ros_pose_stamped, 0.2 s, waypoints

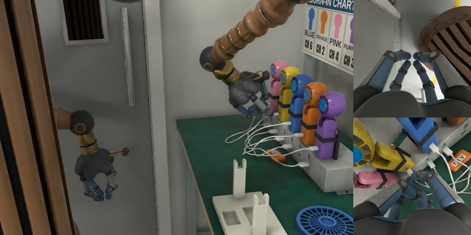R 737 34 911, 62 -33 -71, -62 33 -71, 0, tips 0 35 114, 9 1 176, -1 -8 139, -9 1 177. L 205 281 670, 16 0 -99, 34 -94 6, 16, tips 0 18 179, 18 0 178, 0 -18 179, -17 0 178. Base. Camera -193 -755 1386, 52 76 -38, 81 -58 -4
right_pose: {position: {x: 0.7368, y: 0.0337, z: 0.9105}, orientation: {x: -0.475, y: 0.793, z: -0.328, w: 0.197}}
right_gripper: {position: 0.0000}
right_thumb: {thumb_x: 0.0000, thumb_y: 0.0348, thumb_z: 0.1143}
right_index: {index_x: 0.0085, index_y: 0.0009, index_z: 0.1759}
right_middle: {middle_x: -0.0006, middle_y: -0.0075, middle_z: 0.1389}
right_ring: {ring_x: -0.0086, ring_y: 0.0012, ring_z: 0.1766}
left_pose: {position: {x: 0.2051, y: 0.2806, z: 0.6704}, orientation: {x: 0.982, y: 0.173, z: 0.077, w: 0.015}}
left_gripper: {position: 0.0158}
left_thumb: {thumb_x: 0.0000, thumb_y: 0.0175, thumb_z: 0.1785}
left_index: {index_x: 0.0175, index_y: 0.0000, index_z: 0.1785}
left_middle: {middle_x: 0.0000, middle_y: -0.0179, middle_z: 0.1789}
left_ring: {ring_x: -0.0174, ring_y: 0.0000, ring_z: 0.1783}
base: {forward: 0.0000, left: 0.0000, turn_left: 0.000}

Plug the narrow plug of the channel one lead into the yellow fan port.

right_pose: {position: {x: 0.7342, y: 0.0351, z: 0.9116}, orientation: {x: -0.475, y: 0.793, z: -0.328, w: 0.197}}
right_thumb: {thumb_x: 0.0000, thumb_y: 0.0341, thumb_z: 0.1197}
right_index: {index_x: -0.0028, index_y: 0.0007, index_z: 0.1687}
right_middle: {middle_x: 0.0005, middle_y: -0.0132, middle_z: 0.1300}
right_ring: {ring_x: 0.0037, ring_y: 0.0012, ring_z: 0.1686}
left_pose: {position: {x: 0.2048, y: 0.2808, z: 0.6704}, orientation: {x: 0.982, y: 0.173, z: 0.077, w: 0.014}}
left_gripper: {position: 0.0157}
left_thumb: {thumb_x: 0.0000, thumb_y: 0.0174, thumb_z: 0.1785}
left_index: {index_x: 0.0178, index_y: 0.0000, index_z: 0.1786}
left_middle: {middle_x: 0.0000, middle_y: -0.0178, middle_z: 0.1786}
left_ring: {ring_x: -0.0177, ring_y: 0.0000, ring_z: 0.1784}
base: {forward: 0.0000, left: -0.0001, turn_left: 0.000}
